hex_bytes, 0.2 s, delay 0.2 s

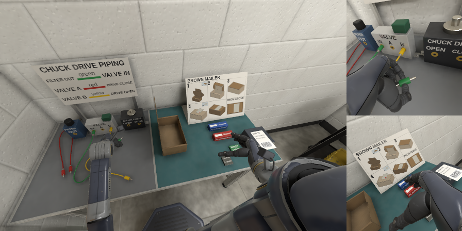R 227 462 255, -59 61 53, 66 -1 75, 96, tips 15 -12 123, 21 106 124, 4 106 125, -13 107 122, -28 104 102. L -304 620 356, 23 92 32, 81 1 -59, 2, tips 18 -34 106, 19 -58 108, 7 -44 66, -9 -40 59, -21 -40 53. Base. Camera 675, 0 74 67, 100 0 0

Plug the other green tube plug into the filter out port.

8008008008008008000008008008008008008008008008008008008008008008007AE7087268C27CC667FFF7FF7CC7D78078287D78008007F47F47F77FA7FB7F17ED800800800
